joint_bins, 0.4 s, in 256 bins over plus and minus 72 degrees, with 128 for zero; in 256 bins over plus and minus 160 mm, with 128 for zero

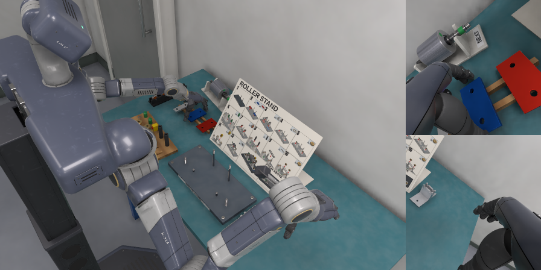R joints 89 62 -36 96 69 -104 -17, 363 -519 368, 0 0 -100, 100 0 0, 96, tips 15 -12 123, 21 106 124, 4 106 125, -13 107 122, -28 104 102. L joints 46 45 -79 64 29 -44 27, 605 256 26, 0 0 -100, -100 -2 0, 96, tips 15 12 123, 23 -105 124, 6 -106 125, -9 -40 67, -21 -39 60. Torso joints 735. Base. Camera -109 -733 1130, 42 56 -71, 79 -61 0

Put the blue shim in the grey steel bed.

128 128 128 128 128 128 128 255 128 128 128 128 128 128 128 128 128 128 128 128 128 128 128 128 128 128 128 128 128 128 219 128 122 128 128 135 128 128 134 128 128 128 128 128 128 128 128 128 128 128
